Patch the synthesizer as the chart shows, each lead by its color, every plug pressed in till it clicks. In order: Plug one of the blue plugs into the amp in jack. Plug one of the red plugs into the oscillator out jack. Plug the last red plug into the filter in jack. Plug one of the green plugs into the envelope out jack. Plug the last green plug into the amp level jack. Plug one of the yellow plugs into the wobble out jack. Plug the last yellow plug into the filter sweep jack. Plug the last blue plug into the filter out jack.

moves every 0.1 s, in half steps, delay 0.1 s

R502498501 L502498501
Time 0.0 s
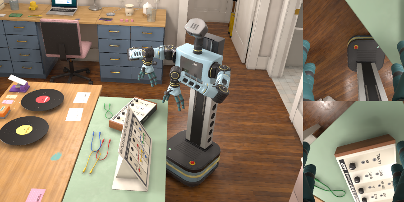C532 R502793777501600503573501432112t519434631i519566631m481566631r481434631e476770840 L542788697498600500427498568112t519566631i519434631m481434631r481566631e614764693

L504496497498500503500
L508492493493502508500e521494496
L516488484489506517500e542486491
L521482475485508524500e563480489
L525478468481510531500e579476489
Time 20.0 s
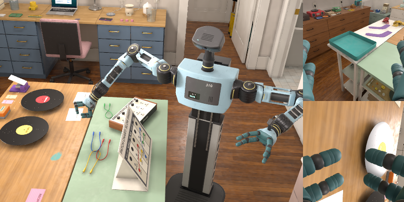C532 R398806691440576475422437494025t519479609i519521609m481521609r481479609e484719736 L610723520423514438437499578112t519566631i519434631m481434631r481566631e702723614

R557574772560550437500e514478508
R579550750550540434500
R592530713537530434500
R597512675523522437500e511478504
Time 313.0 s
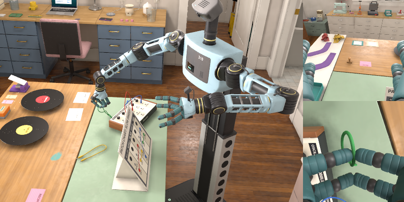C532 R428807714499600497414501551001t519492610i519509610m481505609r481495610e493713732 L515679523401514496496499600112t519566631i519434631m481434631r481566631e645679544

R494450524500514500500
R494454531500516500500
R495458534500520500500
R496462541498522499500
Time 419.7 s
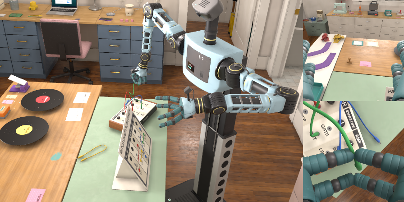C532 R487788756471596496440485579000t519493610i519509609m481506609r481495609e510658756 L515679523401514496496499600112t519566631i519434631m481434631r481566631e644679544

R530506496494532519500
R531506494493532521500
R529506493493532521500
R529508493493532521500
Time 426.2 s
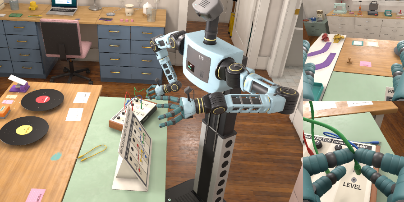C532 R501802750410539521524501597000t519493610i519509609m481520627r481481627e520712759 L515679523401514496496499600112t519566631i519434631m481434631r481566631e644679544

hold
Rm500503501r500497501
Rm500503501r500497501
hold
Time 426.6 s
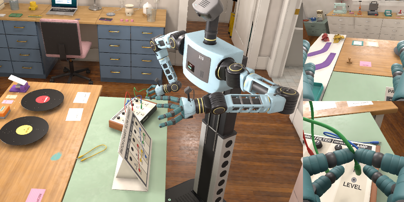C532 R501802750410539521524501597000t519493610i519509609m481523629r481478628e520712759 L515679523401514496496499600112t519566631i519434631m481434631r481566631e644679544

Rm500502501r500498501
R500502500
R499506502498500499500m500502501r500498501
R497512501495500497500e494504494
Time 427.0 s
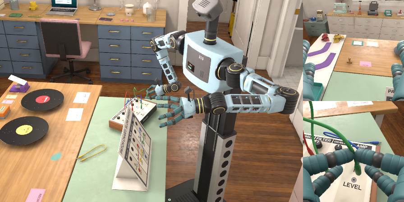C532 R501803750410539521524501597000t519493610i519509609m481525630r481476630e520712759 L515679523401514496496499600112t519566631i519434631m481434631r481566631e644679544

R496520500490500497500m500502501r500498501
R494524499489500496500
R494526499489500496500r500498501
R493528501489500496500
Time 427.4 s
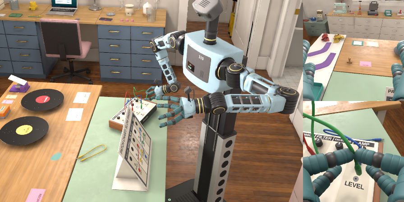C532 R500806750411542519524506597000t519493610i519509609m481526631r481474631e519713758 L515679523401514496496499600112t519566631i519434631m481434631r481566631e644679544

R493528501489500496500
R494526499490500497500
R496522500490500497500
R498516499
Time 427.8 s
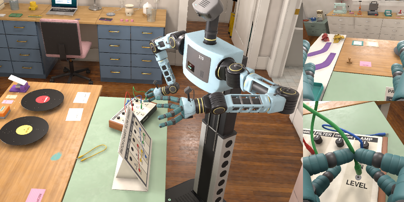C532 R499810749412544517524511597000t519493610i519509609m481526631r481473631e520714757 L515679523401514496496499600112t519566631i519434631m481434631r481566631e644679544

hold
hold
hold
hold
R500504500
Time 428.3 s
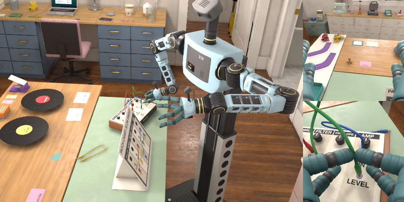C532 R499811749412545516524512596000t519493610i519509609m481526631r481473631e520715757 L515679523401514496496499600112t519566631i519434631m481434631r481566631e644679544

R500506500
R500510500
R502512501
R502514501
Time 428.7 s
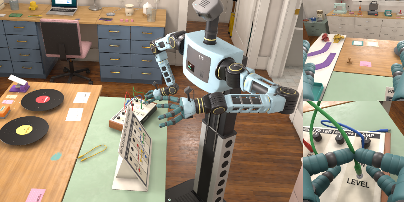C532 R499812749412545516524512596000t519493610i519509609m481526631r481473631e520716757 L515679523401514496496499600112t519566631i519434631m481434631r481566631e644679544

R502514501
R502510501
hold
hold
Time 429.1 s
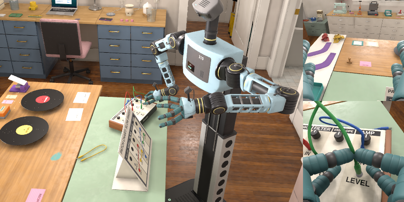C532 R499814749412545516524512596000t519493610i519509609m481526631r481473631e521717756 L515679523401514496496499600112t519566631i519434631m481434631r481566631e644679544

hold
R502502501504500497500
R501502503509500496500
R501504503514500496500
R501504503516500495500
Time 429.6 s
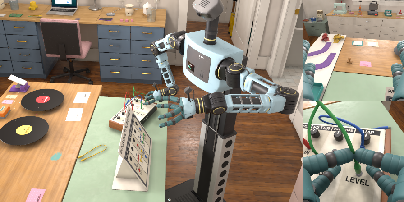C532 R499814749413545517524509597000t519493610i519509609m481526631r481473631e520717756 L515679523401514496496499600112t519566631i519434631m481434631r481566631e644679544

R501504503516500495500
R503502504516500495500
hold
hold
